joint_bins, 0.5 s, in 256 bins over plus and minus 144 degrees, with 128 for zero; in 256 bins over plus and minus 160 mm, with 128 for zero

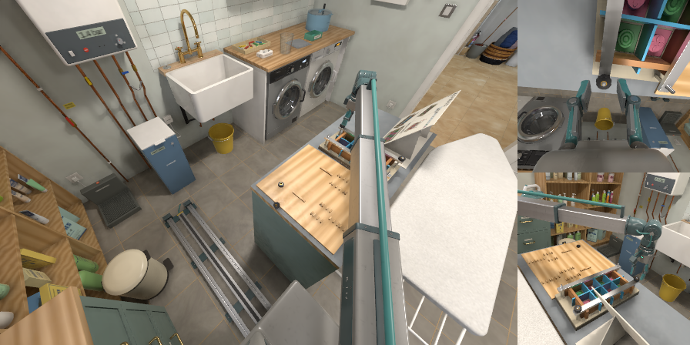R joints -30 94 291 291 0 -94 -68, 947 526 973, 0 0 -100, -99 -14 0, 42. Torso joints 630. Base. Camera 6 225 1613, 42 45 -79, 73 -68 0

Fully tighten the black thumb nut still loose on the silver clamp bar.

128 128 128 128 128 128 127 111 128 128 128 128
